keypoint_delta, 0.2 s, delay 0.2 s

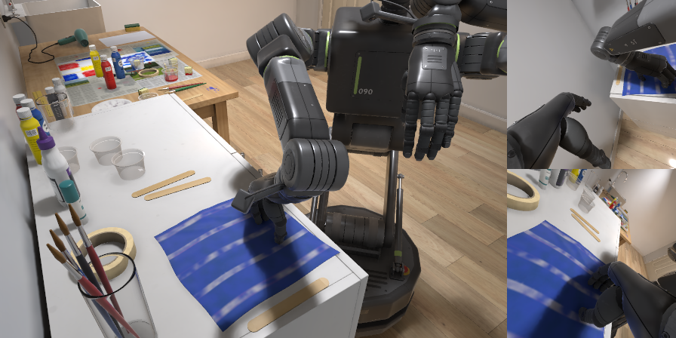R 12 467 478, 4 100 3, -50 0 86, 46, tips 16 16 125, 21 77 126, 4 77 125, -12 78 122, -27 80 109. L 248 306 526, 0 100 0, 24 0 97, 96, tips 15 12 123, 21 -106 124, 4 -106 125, -13 -107 122, -28 -104 102. Camera 482, -2 58 82, 100 4 0

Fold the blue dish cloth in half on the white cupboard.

R522502513505500496500500504t499500500i500501499r500501500l500500500 L500500500500500499500500499
